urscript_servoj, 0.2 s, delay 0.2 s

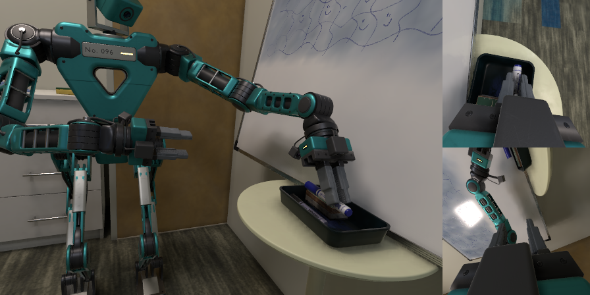R joints 36 7 -48 80 -75 48 -147, 451 158 751, -1 100 -9, -26 -9 -96, 40. L joints 61 38 -46 46 66 -55 -12, 690 406 694, 59 -11 -80, -14 -99 3, 15. Torso joints 6. Camera 1036 1 891, -89 39 -23, 38 92 7
servoj([0.6294, 0.1279, -0.8321, 1.3894, -1.3136, 0.8342, -2.5577]) # right
rq_move(146) # right
servoj([1.0649, 0.6686, -0.7988, 0.7967, 1.1454, -0.9549, -0.2083]) # left
rq_move(214) # left
set_torso([0.006])

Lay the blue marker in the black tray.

servoj([0.6291, 0.1275, -0.8315, 1.3883, -1.3123, 0.8354, -2.5593]) # right
servoj([1.0981, 0.6294, -0.7925, 0.6850, 1.1493, -0.9155, -0.2996]) # left
rq_move(255) # left
